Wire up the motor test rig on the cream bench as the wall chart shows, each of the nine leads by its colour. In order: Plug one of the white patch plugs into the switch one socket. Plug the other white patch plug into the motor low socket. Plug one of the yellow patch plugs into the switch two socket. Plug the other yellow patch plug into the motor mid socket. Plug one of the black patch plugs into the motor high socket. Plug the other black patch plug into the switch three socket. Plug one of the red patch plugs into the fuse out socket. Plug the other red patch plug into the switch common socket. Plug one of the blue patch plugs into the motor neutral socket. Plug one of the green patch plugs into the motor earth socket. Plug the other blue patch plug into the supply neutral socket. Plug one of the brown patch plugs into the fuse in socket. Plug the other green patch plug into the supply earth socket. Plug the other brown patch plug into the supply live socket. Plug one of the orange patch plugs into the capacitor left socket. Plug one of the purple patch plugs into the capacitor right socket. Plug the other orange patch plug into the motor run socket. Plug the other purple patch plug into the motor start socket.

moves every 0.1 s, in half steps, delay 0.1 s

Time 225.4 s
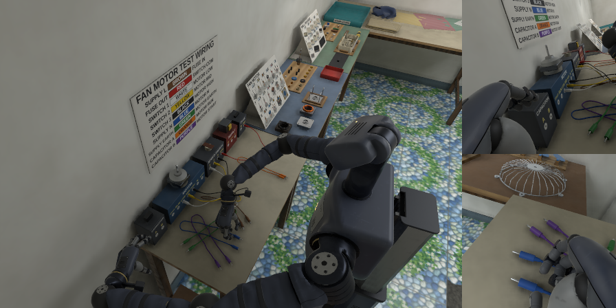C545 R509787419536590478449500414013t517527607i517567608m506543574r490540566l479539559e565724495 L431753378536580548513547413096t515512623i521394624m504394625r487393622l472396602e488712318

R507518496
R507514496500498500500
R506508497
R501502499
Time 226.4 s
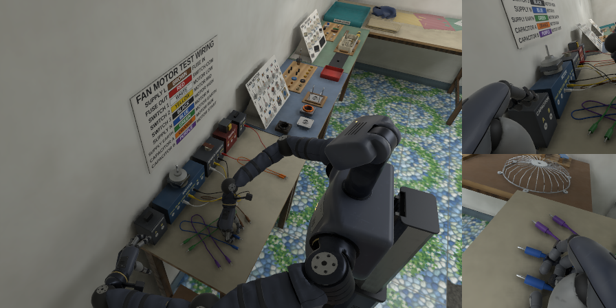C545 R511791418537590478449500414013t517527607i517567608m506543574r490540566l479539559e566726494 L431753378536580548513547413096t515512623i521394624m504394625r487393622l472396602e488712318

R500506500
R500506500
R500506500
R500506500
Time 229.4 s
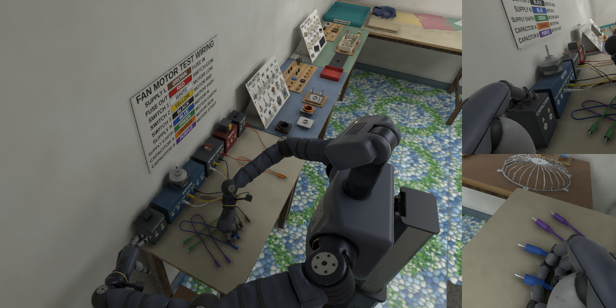C545 R510792418537590478449500414001t518534606i519556607m507544566r490541558l479540553e566727493 L431753378536580548513547413096t515512623i521394624m504394625r487393622l472396602e488712318

Rt499504498i500495498m500500499r500501499l500501499
Ri501495498m500500498r500501499
R500496500r500501498
R501488501t500504498m500501498
R500482500i501494497r500501499
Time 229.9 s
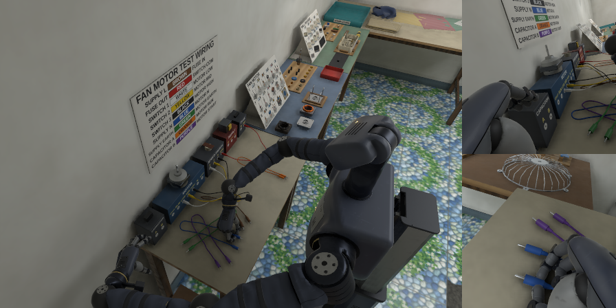C545 R511792418537590478449500414001t517534606i519556608m507544564r490542557l478541552e566727493 L431753378536580548513547413096t515512623i521394624m504394625r487393622l472396602e488712318

R499482499
R499488499
hold
hold
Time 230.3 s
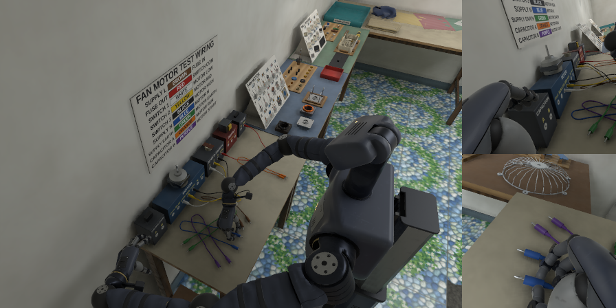C545 R510789418537591478449500414001t517535606i519556608m507545563r490543556l478541552e565725494 L431753378536580548513547413096t515512623i521394624m504394625r487393622l472396602e488712318

hold
R503496503503494500500
R503492506503484500500
R500488508503476500500
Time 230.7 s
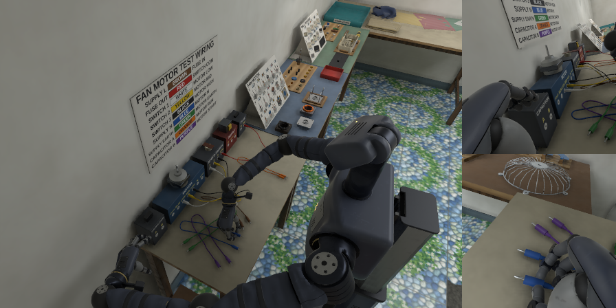C545 R511788419537591480451501413001t517534606i519556608m507545563r490543556l478541552e565725494 L431753378536580548513547413096t515512623i521394624m504394625r487393622l472396602e488712318

R498486513503470497500
R500484514506466497500
R498484513504466499500
R498484513504466499500
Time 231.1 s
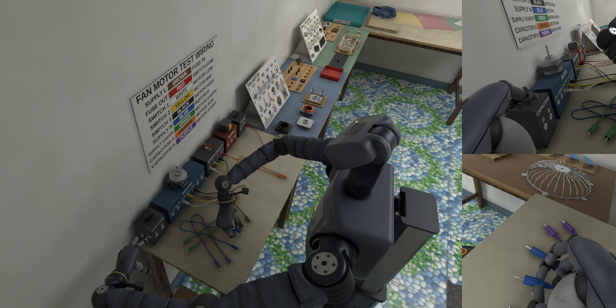C545 R511786422541591491471503404001t517534606i519556608m507545563r490543556l478541552e559722491 L431753378536580548513547413096t515512623i521394624m504394625r487393622l472396602e488712318

R498486513504466499500
R497486514506466500500
R497488514507466499500
R498488516506466500500
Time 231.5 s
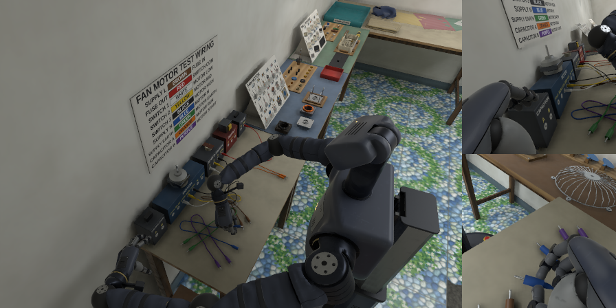C545 R510782425542591504496507400001t517534606i519556608m507545563r490543556l478541552e553719487 L431753378536580548513547413096t515512623i521394624m504394625r487393622l472396602e488712318

R498488516506466500500
R497488517506466500500
R497488517506466500500
R497490517506466500500
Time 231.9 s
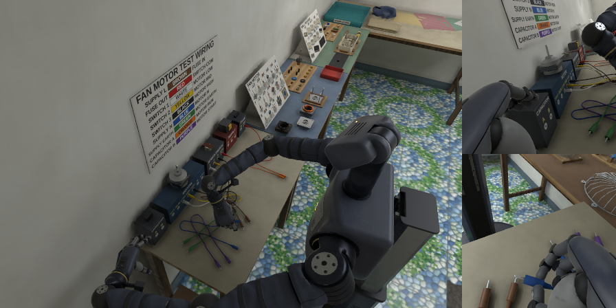C545 R510780429539590519522511403001t517534606i519556608m507545563r490543556l478541552e547716483 L431753378536580548513547413096t515512623i521394624m504394625r487393622l472396602e488712318

R497492517504466502500
R497494517506466503500
R497494520506466503500t501504498r500501499l500501499
R495492518506466503500
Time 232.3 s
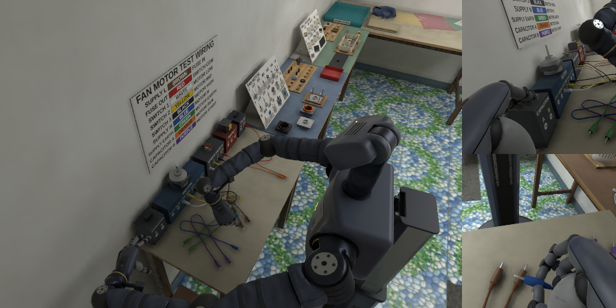C545 R508778434531590531546515412001t517534606i519556608m507545563r490543556l478541552e542713479 L431753378536580548513547413096t515512623i521394624m504394625r487393622l472396602e488712318

R495494518506466503500
R495494518506466503500
R495496521504466504500
R495496521504466504500
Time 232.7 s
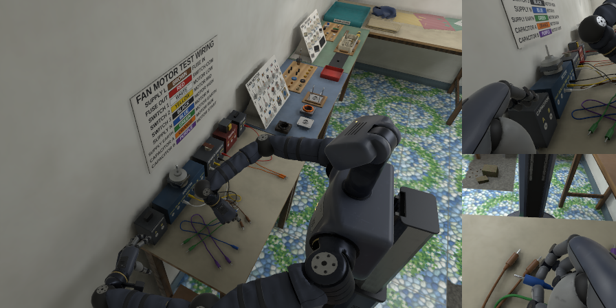C545 R507777438519589542567519428001t518534606i519556608m507545563r490543556l478542551e539710477 L431753378536580548513547413096t515512623i521394624m504394625r487393622l472396602e488712318

R495496521504466504500
R494496523506468506500
R494498525504468507500
R491496525504466507500
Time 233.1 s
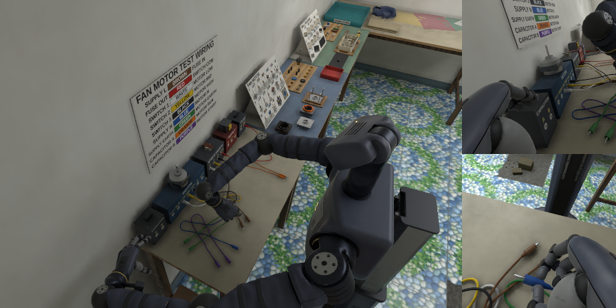C545 R505776443504588548582524448001t518534606i519556608m507545563r490543556l478542551e538707477 L431753378536580548513547413096t515512623i521394624m504394625r487393622l472396602e488712318

R490496527504466507500
R490496527504468507500
R491496528503468506500
R491496528501466507500
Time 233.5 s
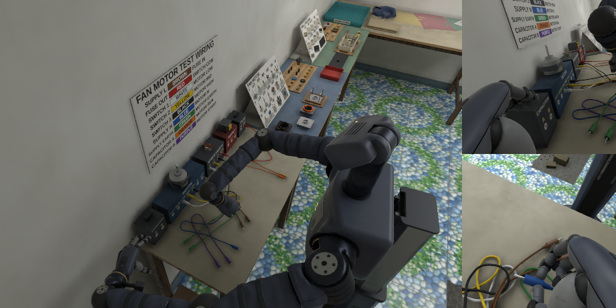C545 R502775449487586549591530471001t518534606i519556608m507545563r490543556l478542551e539704479 L431753378536580548513547413096t515512623i521394624m504394625r487393622l472396602e488712318

R488498528501466507500
R488498528501466507500
R488500528501466507500
R485498528500468506500
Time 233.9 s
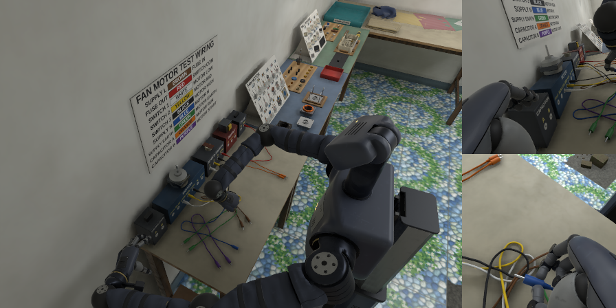C545 R499775455470585544594535495001t518534606i519556608m507545563r490543556l478542551e541701483 L431753378536580548513547413096t515512623i521394624m504394625r487393622l472396602e488712318

R485498528500468506500
R487498527498466504500
R487498527498466504500
R484498527500466503500
